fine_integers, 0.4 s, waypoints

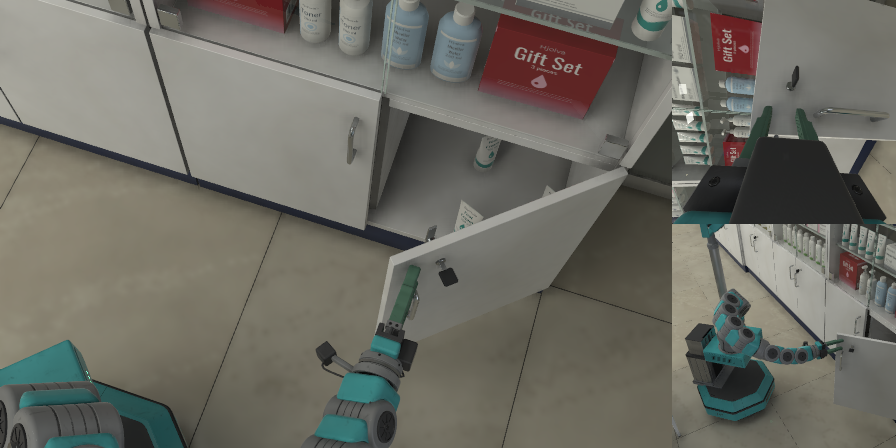R 657 -10 571, 73 68 -11, -5 -11 -99, 34. Camera 334 -356 1828, 19 35 -92, 89 -45 2
65652,-1020,57136,-16006,6504,-6504,3433

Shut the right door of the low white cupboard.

67158,8280,57068,-15563,5437,-5524,3434
